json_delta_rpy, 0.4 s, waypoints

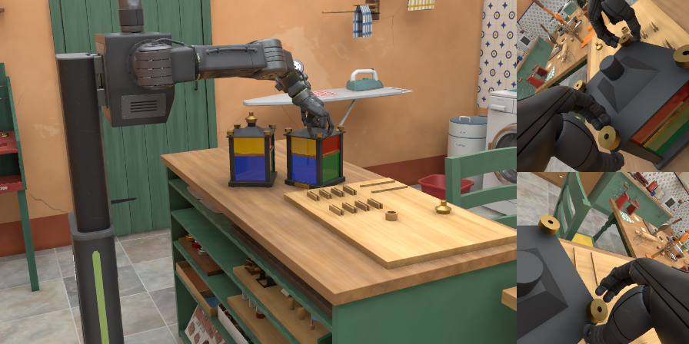R 621 26 192, 0 -1 -100, 79 -61 0, 37, tips 13 15 104, 20 64 105, 5 64 106, -8 34 55, -18 33 48. L 672 196 191, 0 0 -100, -38 93 0, 36, tips 13 -15 104, 20 -64 105, 5 -64 105, -8 -34 54, -18 -32 49. Base. Camera -190 -1626 572, 33 91 -26, 94 -35 -3

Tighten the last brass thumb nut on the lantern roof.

{"right": {"position": {"x": 1.3, "y": -6.6, "z": 30.0}, "rotation": {"roll": -0.1, "pitch": 0.0, "yaw": 4.8}, "grip": 0.40, "thumb": {"thumb_x": 0.0, "thumb_y": 1.7, "thumb_z": 0.0}, "index": {"index_x": 0.0, "index_y": 0.1, "index_z": 0.0}, "middle": {"middle_x": 0.0, "middle_y": -1.1, "middle_z": -0.5}, "ring": {"ring_x": 0.0, "ring_y": 0.3, "ring_z": 1.2}, "little": {"little_x": 1.0, "little_y": -0.7, "little_z": 2.2}}, "left": {"position": {"x": -4.1, "y": -3.4, "z": 30.4}, "rotation": {"roll": -0.1, "pitch": 0.1, "yaw": 5.4}, "grip": 0.40, "thumb": {"thumb_x": 0.0, "thumb_y": -1.9, "thumb_z": 0.0}, "index": {"index_x": -1.0, "index_y": 0.5, "index_z": 0.0}, "middle": {"middle_x": 0.0, "middle_y": 1.1, "middle_z": 0.0}, "ring": {"ring_x": 0.0, "ring_y": 0.4, "ring_z": 0.7}, "little": {"little_x": 0.0, "little_y": -0.5, "little_z": 0.7}}}
